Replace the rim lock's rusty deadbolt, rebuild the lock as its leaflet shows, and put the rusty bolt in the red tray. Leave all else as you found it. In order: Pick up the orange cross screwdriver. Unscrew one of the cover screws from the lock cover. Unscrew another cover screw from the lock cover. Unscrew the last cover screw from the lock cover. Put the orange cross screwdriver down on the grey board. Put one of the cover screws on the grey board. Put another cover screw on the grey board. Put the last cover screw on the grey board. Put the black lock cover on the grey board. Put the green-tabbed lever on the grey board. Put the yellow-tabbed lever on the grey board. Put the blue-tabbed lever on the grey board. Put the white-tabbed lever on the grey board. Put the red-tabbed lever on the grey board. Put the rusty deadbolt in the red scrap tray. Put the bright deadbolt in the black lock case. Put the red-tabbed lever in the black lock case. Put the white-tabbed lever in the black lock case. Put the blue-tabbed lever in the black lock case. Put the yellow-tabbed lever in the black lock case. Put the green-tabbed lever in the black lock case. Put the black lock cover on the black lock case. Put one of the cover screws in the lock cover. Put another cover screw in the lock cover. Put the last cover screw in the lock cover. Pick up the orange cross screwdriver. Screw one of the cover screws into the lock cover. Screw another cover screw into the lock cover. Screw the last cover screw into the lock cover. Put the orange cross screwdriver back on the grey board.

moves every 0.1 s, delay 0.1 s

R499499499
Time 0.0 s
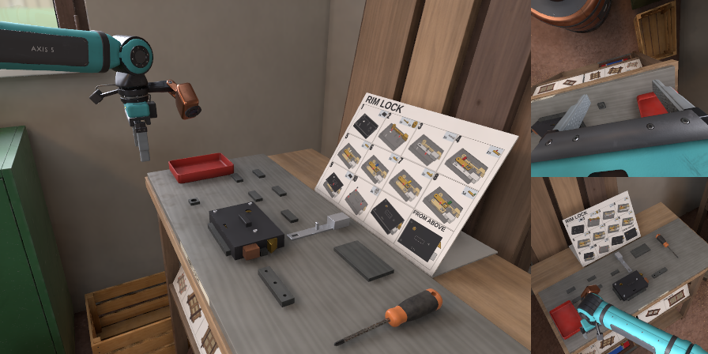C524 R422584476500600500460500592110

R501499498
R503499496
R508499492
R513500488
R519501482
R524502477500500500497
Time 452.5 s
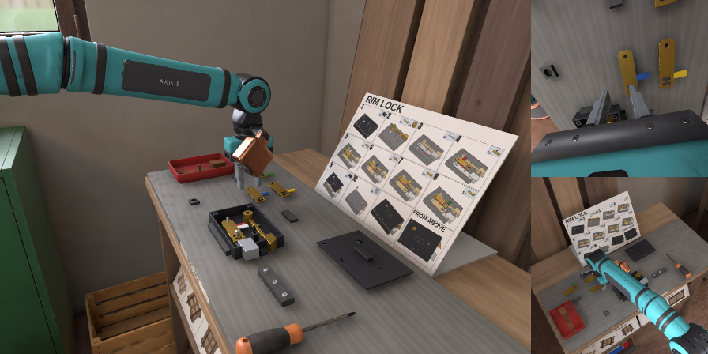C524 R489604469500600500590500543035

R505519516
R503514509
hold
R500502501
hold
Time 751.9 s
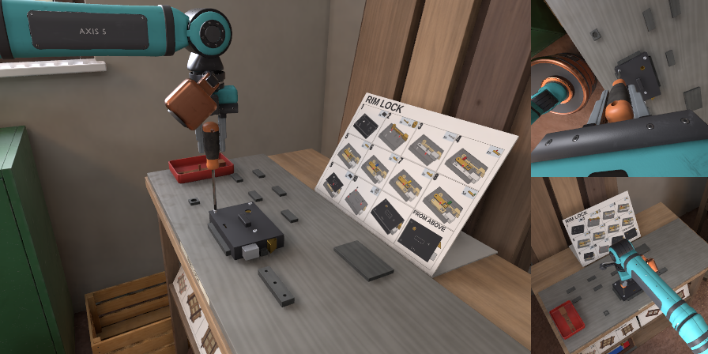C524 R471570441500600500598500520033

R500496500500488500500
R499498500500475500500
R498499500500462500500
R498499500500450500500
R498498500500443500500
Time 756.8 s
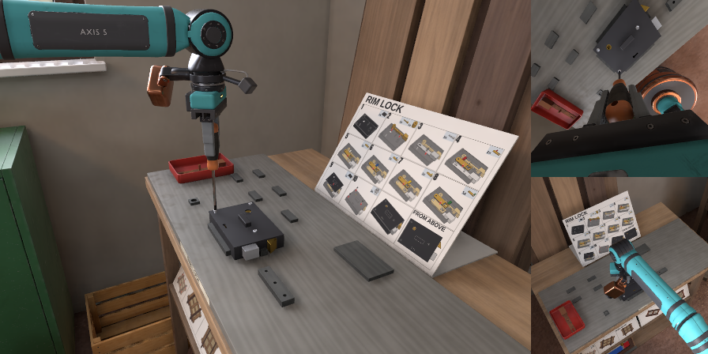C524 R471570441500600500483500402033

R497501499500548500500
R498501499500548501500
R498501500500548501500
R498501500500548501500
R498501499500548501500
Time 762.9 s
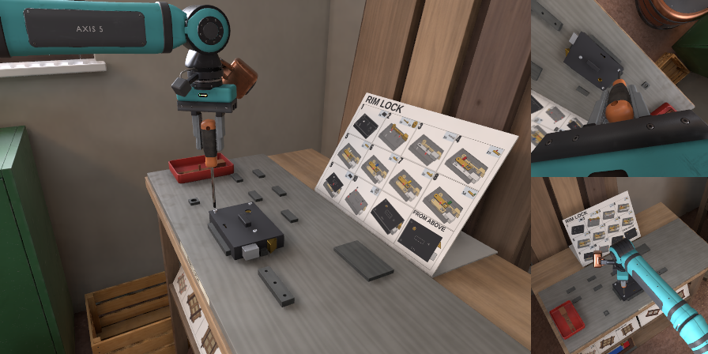C524 R470568441500600500400500507033

R500498498500436500500
R500498499500436500500
R501499499500436501500
R501499499500436501500
R500499499500437500500
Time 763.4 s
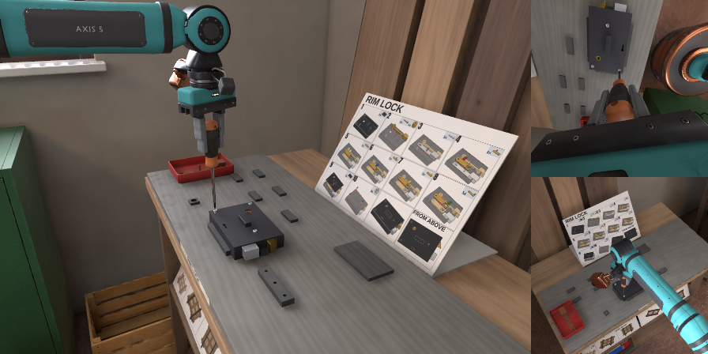C524 R470568440500600500439500421033

R500499500500442500500
R500498501499450500500
R500499501499462500500
R499499501499475500500
R498499499500487500500
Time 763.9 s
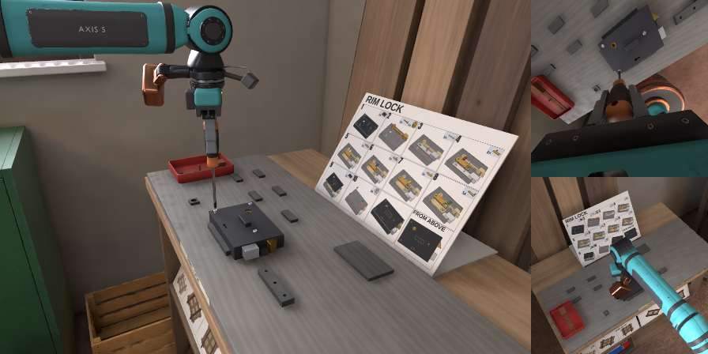C524 R471569441500600500512500401033

hold
hold
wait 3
R499498500500499500500
hold
hold
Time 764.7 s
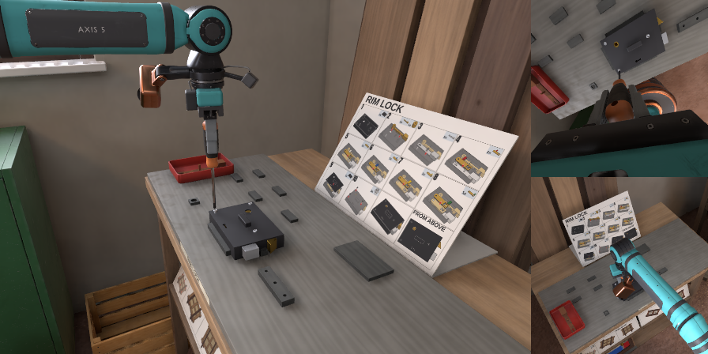C524 R471569440500600500520500402033

R500501500
R500502501
R500504501
R499504500
R499503499
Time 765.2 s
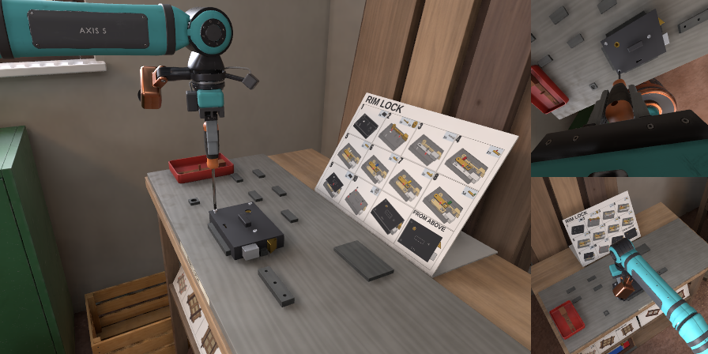C524 R471569441500600500521500402033

R499503500500501500500
R499501500500504500500
R499501500500509500500
R499501498501519500500
R499501498501528500500
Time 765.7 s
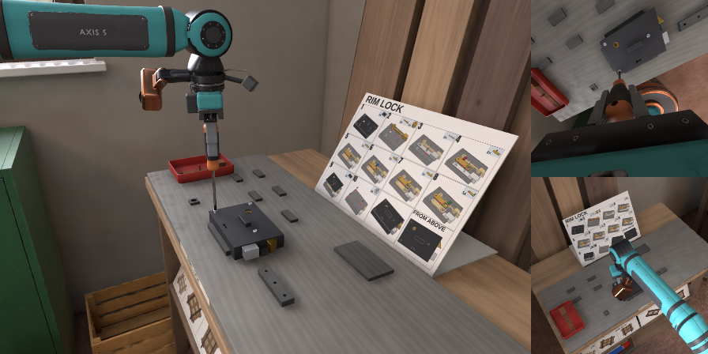C524 R471570441500600499516499401033

R498501499500538500500
R499501499500544501500
R499501499500547501500
R498500500500548501500
R497500500500548500500
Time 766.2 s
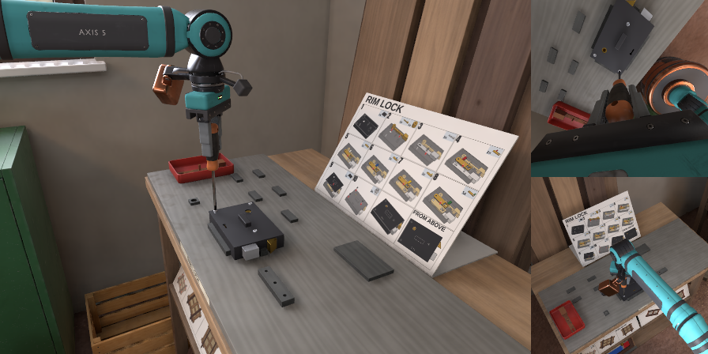C524 R471570441500600500462500408033

R497500500500548500500
R497500499501548500500
R498500499501548501500
R498500499501549501500
R498500501500549501500
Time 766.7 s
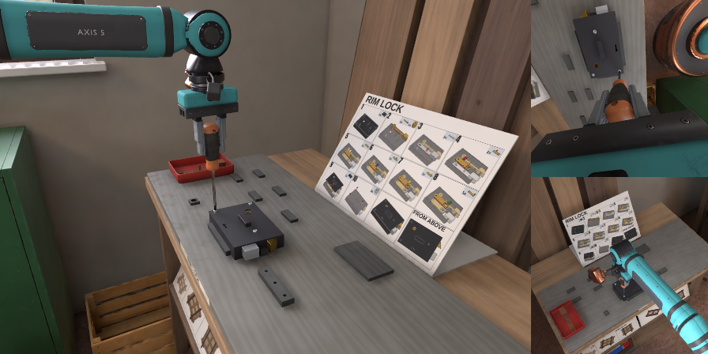C524 R470570441500600500410500457033

R496501502500548500500
R496501502500548500500
R497501501501548500500
R498501500502548501500
R499501501501548501500
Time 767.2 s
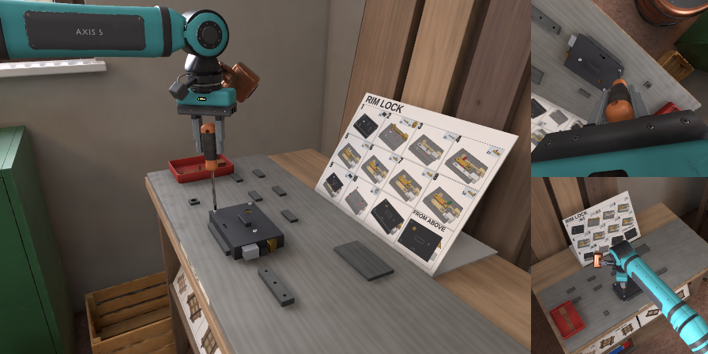C524 R470570441501600499404501529033

R499501501501548501500
R499501501501549501500
R500501501501549501500
R500501501501548501500
R498501501501548500500
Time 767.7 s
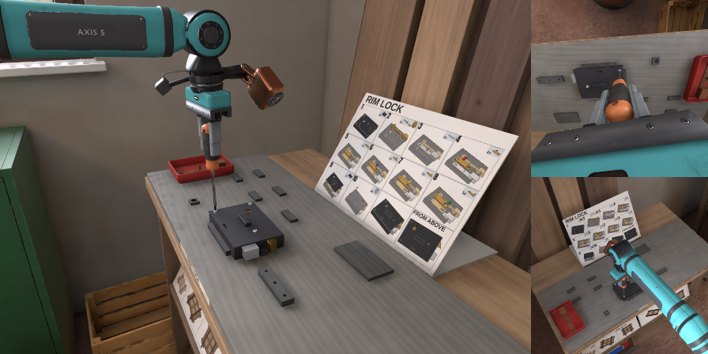C524 R470570441500600500449501586033

R499501500501548500500
R499501500501548500500
R501501500501548501500
R500501501500548500500
R500501501500549500500
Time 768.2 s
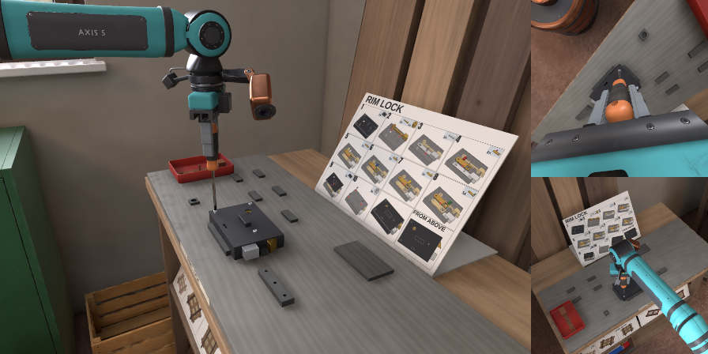C524 R470570441500600500520500598033

R500501501500549500500
R500501499501548500500
R500501499501547500500
R500500500500544500500
R499500500500539500500
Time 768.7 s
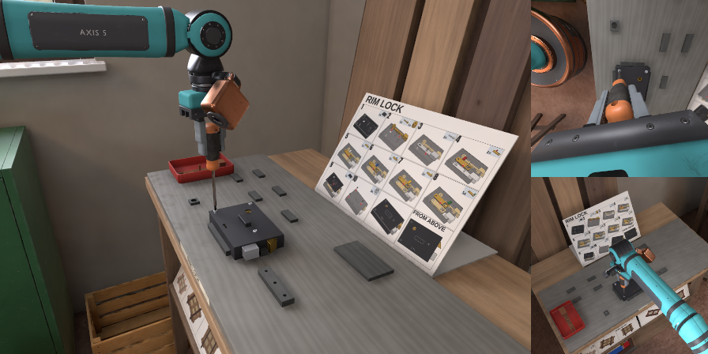C524 R471570441500600500581500559033

R499500500500529500500
R499500500500519500500
R499500500500510500500
hold
hold
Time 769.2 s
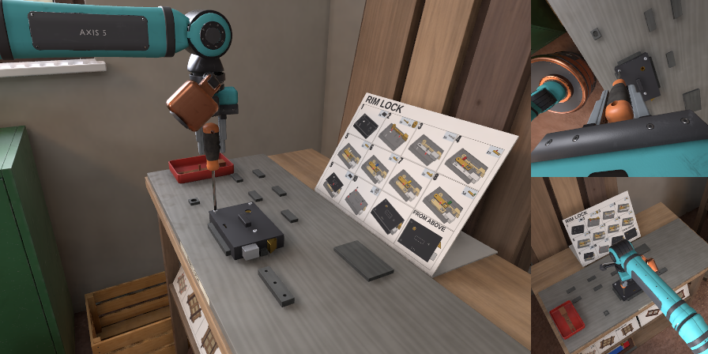C524 R471570441500600499598500522033

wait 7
R499498500
R499495500
R499493500
R499493500
R499495498501495500500
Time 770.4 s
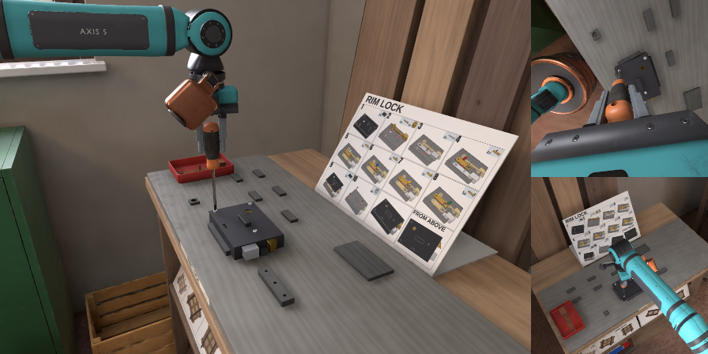C524 R471570441500600500598500521033

R499497499500488500500
R499498499500475500500
R499498500500463500500
R499498501500450500500
R499498501500443500500
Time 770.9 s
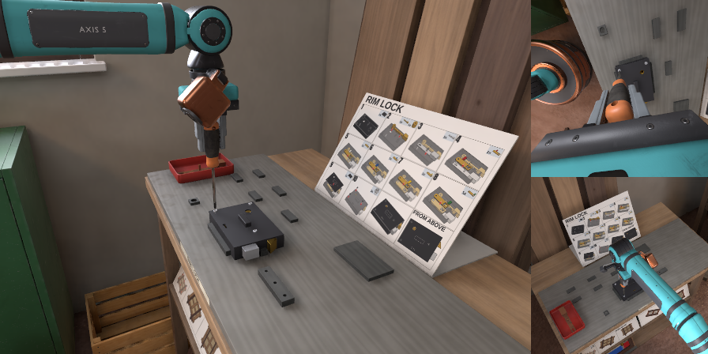C524 R471569441500600500589500545033

R497498500500438499500
R497499498501437499500
R497498498501436499500
R499499500500436500500
R499499500500436500500
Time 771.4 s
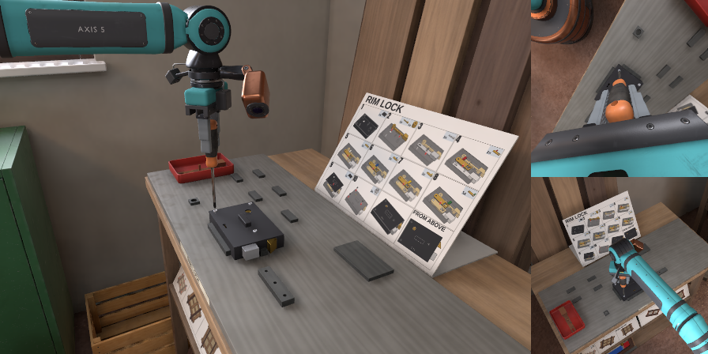C524 R470569441500600500517500598033

R499499499500437500500
R499498497501437500500
R499498497501436500500
R499499499500436500500
R499499499500436500500
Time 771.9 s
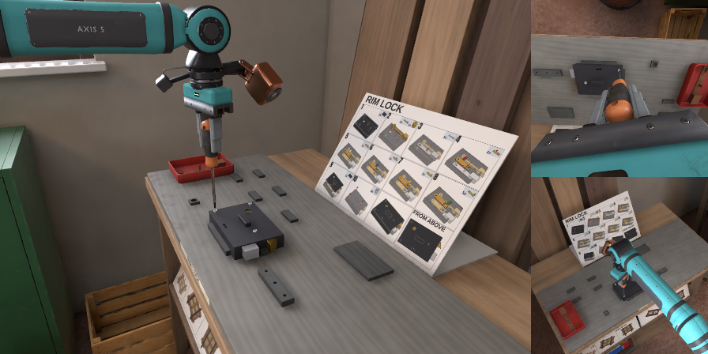C524 R470569441500600500428500569033

R499499498500437500500
R499498496501436500500
R500498499500436501500
R500498500500436501500
R500499500500436500500
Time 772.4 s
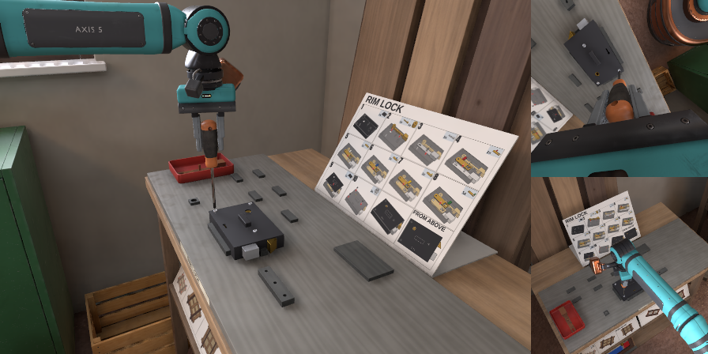C524 R470568440500600500402500478033

R500499499500436500500
R500498499500437500500
R500499499500438500500
R500499499500442500500
R500498500499449500500
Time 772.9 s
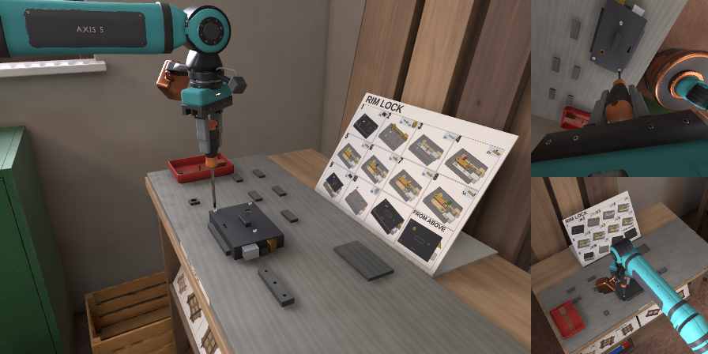C524 R470569441500600500464500407033

R500498500499462500500
R500498501499475500500
R500499499500487500500
R500498499500494500500
hold
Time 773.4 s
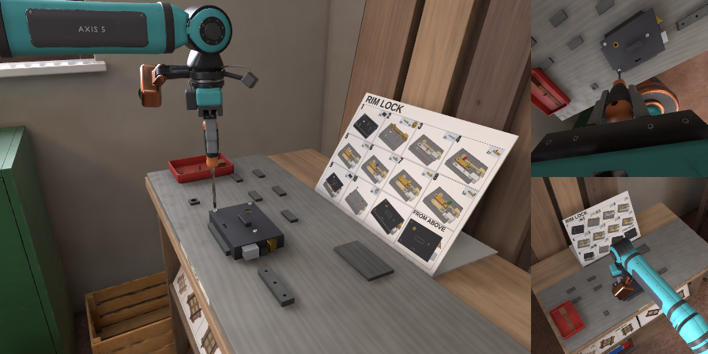C524 R471568441500600500518500402033

R499499500
R499499500
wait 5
R499500499
R499502499
R499504500
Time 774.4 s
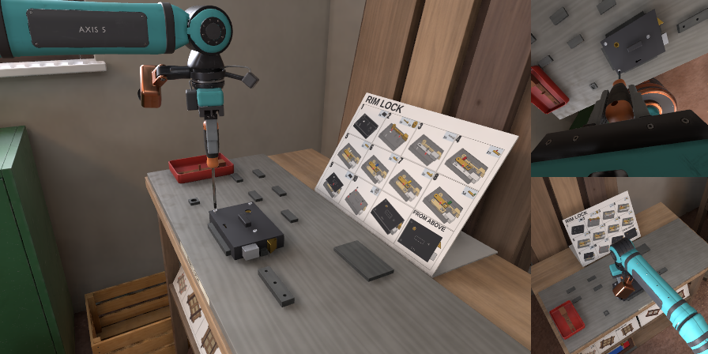C524 R471569440500600500520500402033

R499504500
R499504500
R499503500
R499501500500504500500
R498501500500509500500
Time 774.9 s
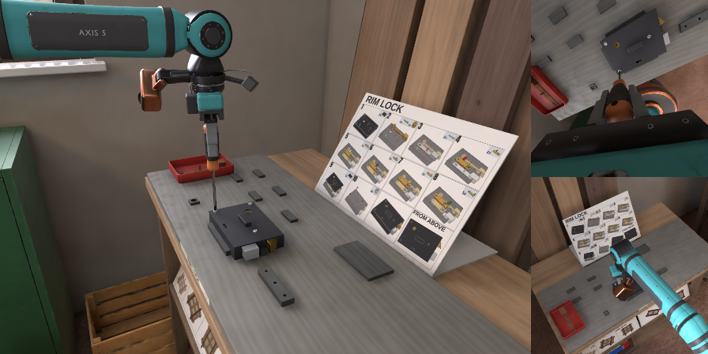C524 R471570441500600500520500402033

R498501499500519500500
R498501499500528500500
R499501499500537501500
R499501499500543501500
R498501499500547501500
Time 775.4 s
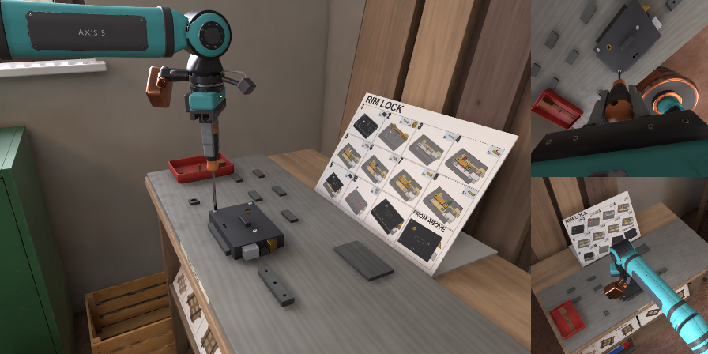C524 R471570441500600500482500402033

R497501499500548500500
R497501499500548500500
R498501499500548501500
R498501498501548501500
R498500500500549501500
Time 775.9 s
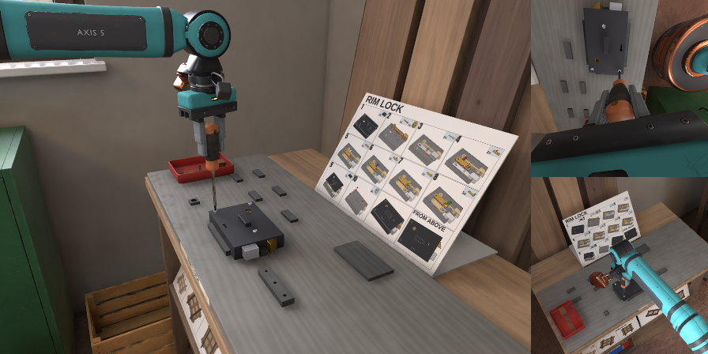C524 R470570441500600500421500438033

R498501500500549501500
R498501500500548501500
R497501500500548500500
R497501500500548500500
R498501501500548501500
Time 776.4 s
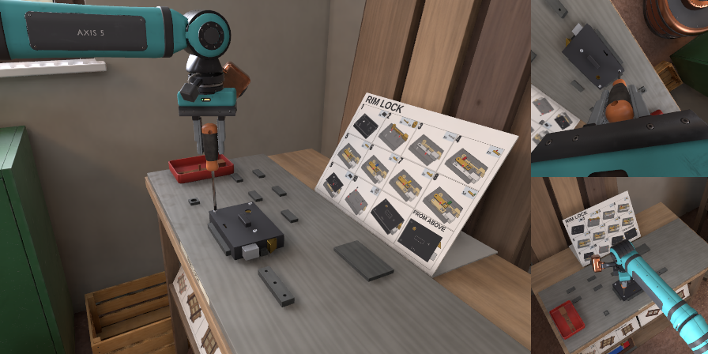C524 R470570441501600500400501508033

R499501501500548501500
R499501501500548501500
R497500502500549500500
R497501500501549500500
R498501501501548500500
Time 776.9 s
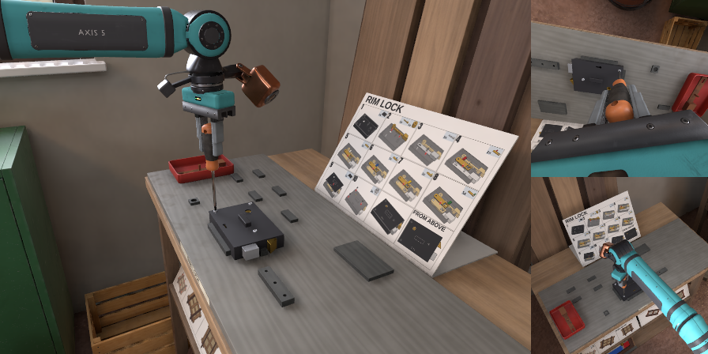C524 R470570441500600499431501573033

R499501501501548501500
R499501501501548501500
R499501501501548501500
R498501501501548500500
R500501502500549501500
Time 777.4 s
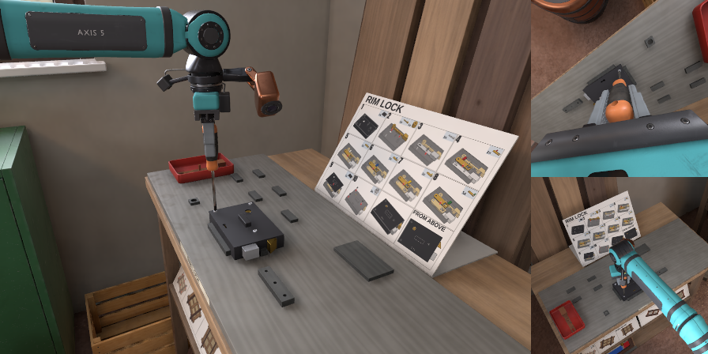C524 R470571441501600500498500600033

R500502502500549501500
R501501501501548501500
R500501501501548500500
R500501500501548500500
R500501500501548500500
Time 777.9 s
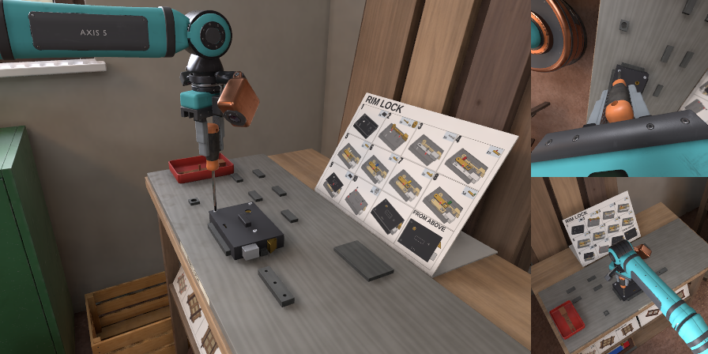C524 R470571441500600499566501575033

R500501500501544500500
R500501499501539500500
R500501499501529500500
R500501499501519500500
R500501501500510500500
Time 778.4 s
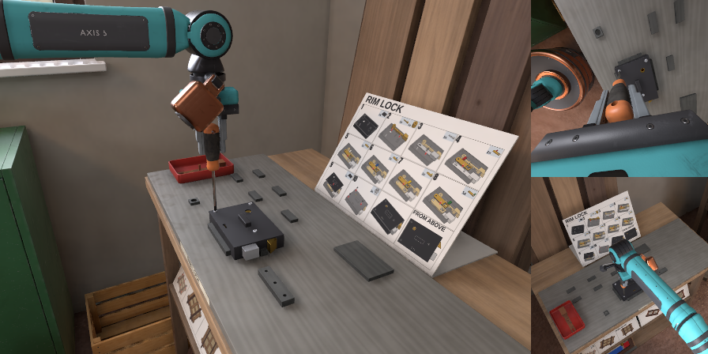C524 R471571441500600500596500526033

hold
hold
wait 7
R499498500
R499495499
R499492499
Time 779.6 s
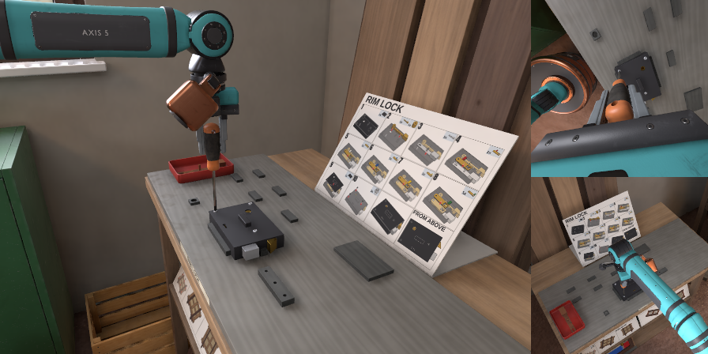C524 R471571441500600499598501521033

R499491499
R498494499501495499500
R499497501500488500500
R498499500500475500500
R498499500500463500500
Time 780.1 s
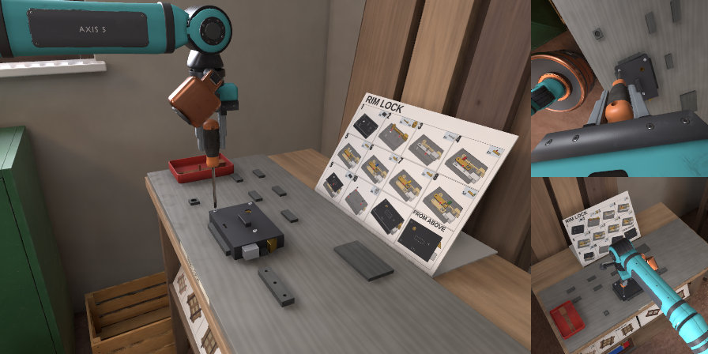C524 R471568441500600500596500529033

R498499499500450500500
R497498499500443499500
R498498499500438499500
R497499499500437499500
R499499499500436500500
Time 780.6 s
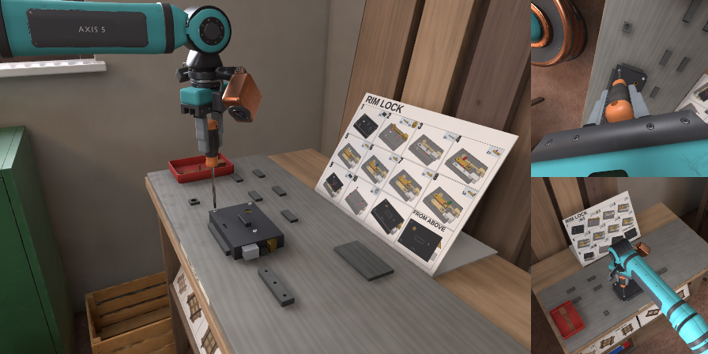C524 R470569441500600500545500589033

R499499498500436500500
R499499497501436500500
R499499497501437500500
R499498497501437500500
R499498499500436500500
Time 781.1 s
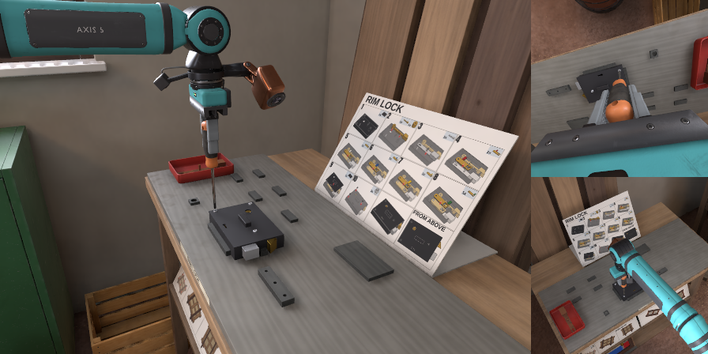C524 R470569441500600500451500587033

R499498499500436500500
R498499500500436500500
R498499499500436500500
R499499499500436500500
R500498499500436500500
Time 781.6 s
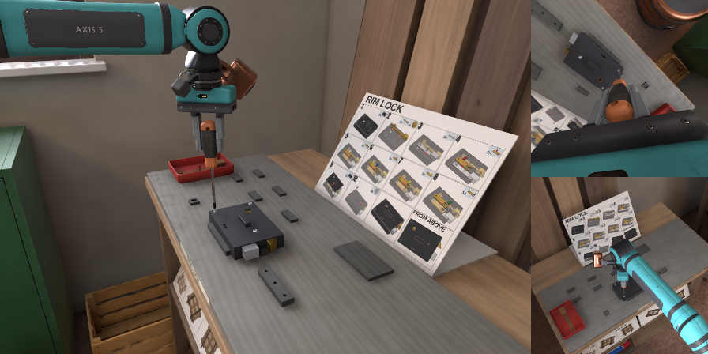C524 R470569441500600500400500507033

R502498499500437501500
R502498499500437501500
R502499499500436501500
R500499500500436500500
R500499500500437500500
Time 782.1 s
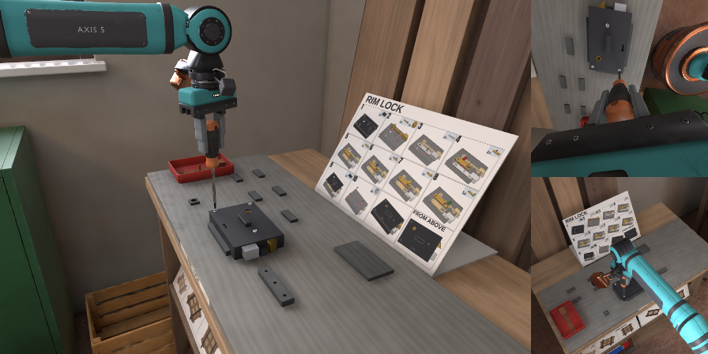C524 R471569440500600500439500421033

R500499500500442500500
R499499501499449500500
R499499501499462500500
R499499501499475500500
R500499499500487500500
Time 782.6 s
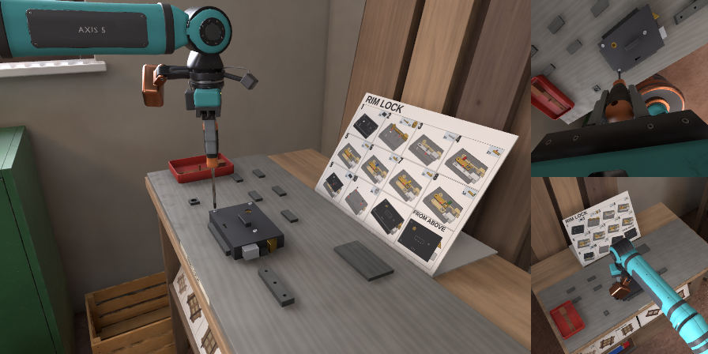C524 R471569441500600500512500401033

hold
R499498499
hold
R499498500500500500500
hold
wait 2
